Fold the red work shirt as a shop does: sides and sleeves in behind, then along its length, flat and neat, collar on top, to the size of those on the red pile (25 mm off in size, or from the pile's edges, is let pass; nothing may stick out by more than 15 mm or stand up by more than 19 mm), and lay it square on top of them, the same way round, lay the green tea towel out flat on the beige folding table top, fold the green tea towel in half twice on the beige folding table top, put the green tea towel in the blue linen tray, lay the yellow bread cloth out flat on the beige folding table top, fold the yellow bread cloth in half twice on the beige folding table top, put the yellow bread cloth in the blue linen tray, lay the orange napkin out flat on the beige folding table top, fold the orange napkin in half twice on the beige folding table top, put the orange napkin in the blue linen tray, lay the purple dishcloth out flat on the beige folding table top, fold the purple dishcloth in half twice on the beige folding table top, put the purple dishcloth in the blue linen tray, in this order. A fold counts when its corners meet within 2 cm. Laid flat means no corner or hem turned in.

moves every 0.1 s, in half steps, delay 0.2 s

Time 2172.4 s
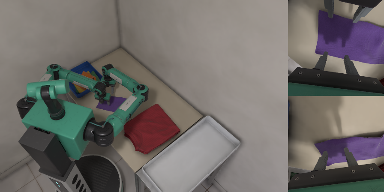C552 R423871549495596473598500480049e488805497 L418871523502599511598500480048e328811550

R454520504500500498504 L453524508498500498505
R470516502500500498500 L470520504500500498500
R482510502500500498497 L482512502500498500497
hold
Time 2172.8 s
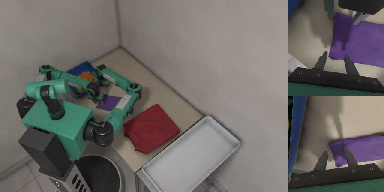C552 R412875551496596472598498480053e478808501 L407876526504599509598498480053e316813549

L498500498500500500500
hold
hold
hold
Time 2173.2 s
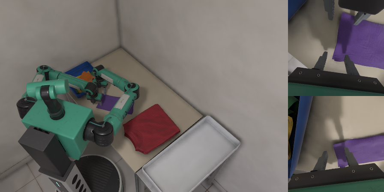C552 R410876551497596472598497480050e477808502 L405877526504599509598497480050e315814549

R500498498 L502498498
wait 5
R503498495 L502498498
hold
hold
hold
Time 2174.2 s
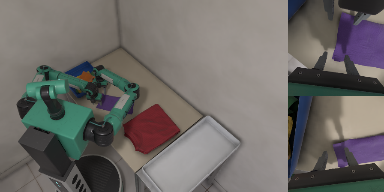C552 R411876551497596472598497480050e477808501 L405877526505599509598497480050e315814549

R500502498 L501504496
R500508498 L501512496
R499516496 L501518494
R499520496 L501520494
R499518496 L499518496
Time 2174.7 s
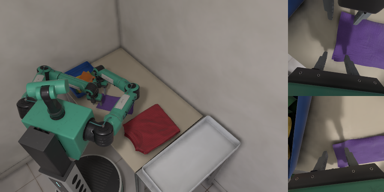C552 R410877551497596472598497480050e477808501 L406878526505599509598497480050e315814549

R499512496 L500512498
R499506496 L500506498
hold
hold
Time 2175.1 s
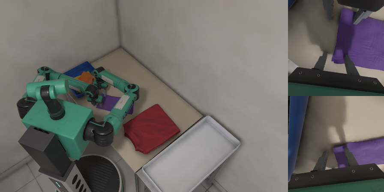C552 R410881551497596472598497480050e477810501 L406882526504599509598497480050e315816548

hold
R499500496 L502500498
R499504496 L502504498
R499508496 L500506498
R499508496 L500508498
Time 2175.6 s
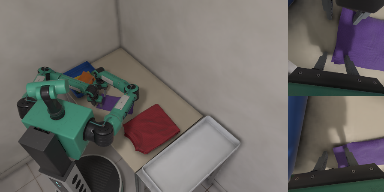C552 R410882550497596472598497480050e476811501 L406883526505599509598497480050e316817548

R501508496
R501510496
hold
R501508496 L500506498
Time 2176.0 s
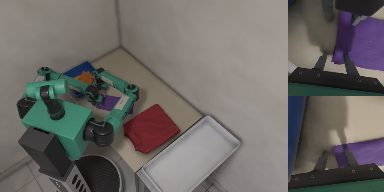C552 R410882550497596473598497480050e476811501 L406883526505599510598497480050e315817548

hold
R501506496
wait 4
R501506496500500500496 L500508498500500500495
R503506495 L502506498502500500500
R505506495500500500495 L504506497502500500496
R507506495 L506506497
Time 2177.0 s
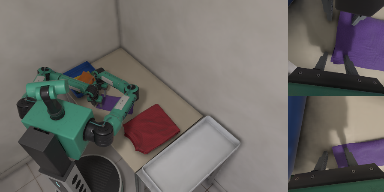C552 R410882550497596473598497480046e477811501 L406883526505599509598497480045e315817548

R507506495500500500496 L508506497500500500496
R509506495
R510508497500500500496 L506506497500500500496
R510508497 L508506497
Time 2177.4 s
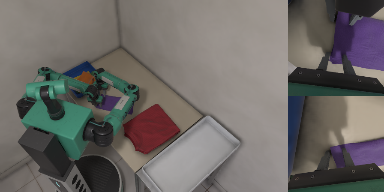C552 R411882550498596473598497480037e477811501 L407883525506599510598497480037e316817548

R508506497500500498496 L506506497500500500496
R508506497 L506508497
R508508497500500500496 L506506497500500500495
R510508497500500500500 L506506497500500498500
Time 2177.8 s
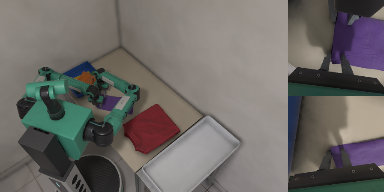C552 R412882550498596473598496480028e478811500 L408883525506599510598496480029e317817548

R510506497500500498495 L506508497500500498495
R507506495 L506508497
R505508495 L506506497
L504506497500500500500
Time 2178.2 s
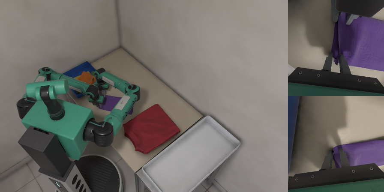C552 R413882549500596473598495480020e478810500 L409883525507599510598495480020e317818548

hold
hold
R504506497498500500497 L502506498500500500497
R506508497
R506508497498500500494 L504508497500500500497
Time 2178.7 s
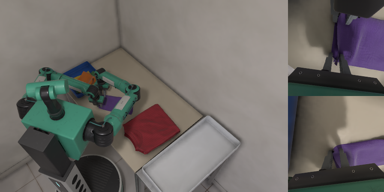C552 R413882549500596473598495480020e478810500 L409883525508599510598494480020e318818548

R508508497 L504508497
R506508497500500500497 L504506497498500500496
R508508497500500498500 L504508497
R506506497500500498497 L504508497500500498497
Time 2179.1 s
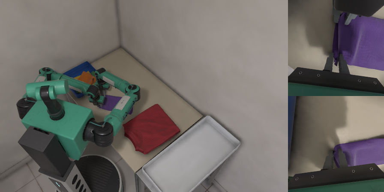C552 R414882549499596471598495481015e479811500 L410883525508599510598494480016e318818548

R506506497500500498500 L503506495
R506508497500500498500 L501508496500500498500
hold
hold
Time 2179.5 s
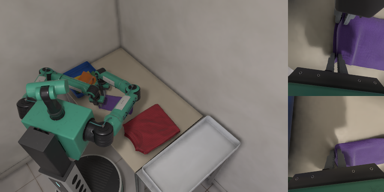C552 R415882549500596471598494481009e479810500 L410883525509599509598493481009e318818548

hold
R504508499502500502497 L502508498501500504497
R506508497503502506500 L504508497500500512500
R506508497503502508500 L504508497500502514504
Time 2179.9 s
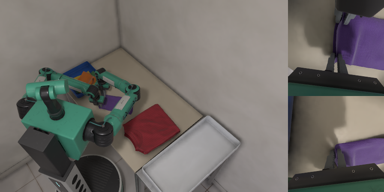C552 R415882549501596471598493481009e479810500 L411883525510599509598492481009e318818548

R508508497503500504503
R506510497500500500497 L502508498500500502497
R506508497500500498500 L502508498
R506508497500500498500 L503508495
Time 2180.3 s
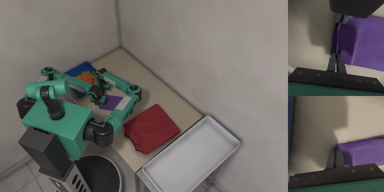C552 R415882549497596473598497480004e481811499 L411883525503600509598499480005e322817548

R506510497500500498500 L503508495500500498500
R506508497499500496500
hold
hold
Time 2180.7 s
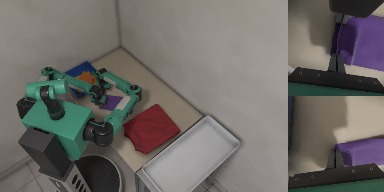C552 R416882549498596472598496480002e481810499 L412883524504599509598498480002e322817548

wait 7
R504504499 L500506498
R504502499 L500502498
hold
R504500499
L499500496
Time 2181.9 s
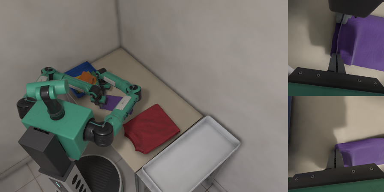C552 R416882549500596472598495480002e480810500 L412883525504599509598497480002e322817548

hold
hold
L499502496
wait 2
R504496499500500502500 L501498496
R504492499 L501494496500500502500
R506486499503500504500 L504486497501500504500
